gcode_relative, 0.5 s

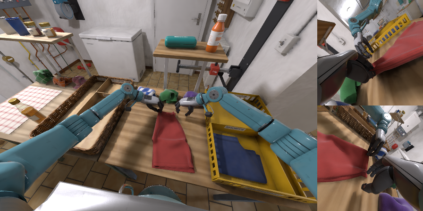R 545 -72 62, 2 7 -100, 32 94 8, 34, tips 15 22 125, 21 72 126, 4 72 125. L 547 72 52, 5 -38 -92, -12 92 -38, 0, tips 17 -44 122, 21 -58 126, 5 -53 124. Base. Head 9 49. Camera 145 12 561, 65 10 -75, 15 -99 0

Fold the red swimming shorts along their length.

T1 G91 G1 X-3.8 Y-9.0 Z28.6 A-0.9 B1.2 C-16.1 S50.8
T1 M100 (thumb) -0.2 -6.0 0.0
T1 M100 (index) 0.1 5.3 0.1
T1 M100 (middle) 0.0 5.3 0.1
T2 G91 G1 X-2.6 Y0.2 Z12.6 A-6.4 B-0.5 C0.0 S0.0
